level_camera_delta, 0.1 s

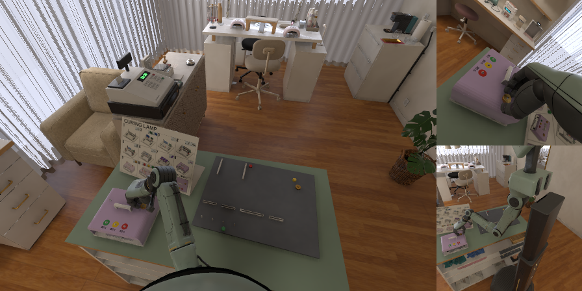R -315 811 438, -3 100 1, -96 -3 27, 26, tips 20 33 149, 30 79 150, 8 79 150, -13 49 79. Base. Camera 921, 0 72 70, 100 0 0

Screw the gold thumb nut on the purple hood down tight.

R500500500500500500498t500502500i500498500m500498500r500500500 B500500500
